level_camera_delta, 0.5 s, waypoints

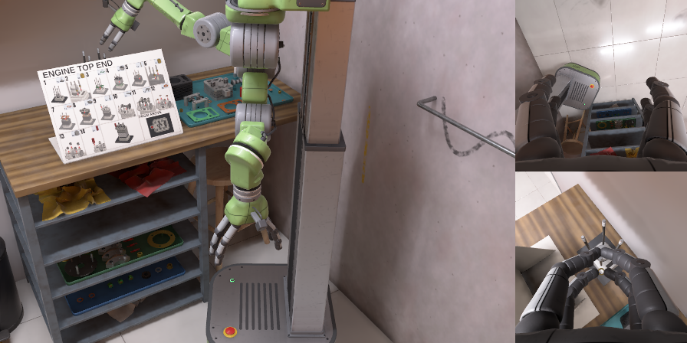R -517 724 1946, -59 80 3, 5 0 100, 0, tips 18 -6 146, 18 6 146, -18 11 147, -18 -12 147. L -6 858 1006, 0 100 0, -92 0 -38, 126, tips 18 74 147, 18 -74 147, -18 -74 147, -18 74 147. Base. Camera 1782, 1 54 84, 100 -2 0

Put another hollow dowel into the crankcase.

R486501497500503502500t500505498i500493497m500491497r500507497 L501500499 B500500500
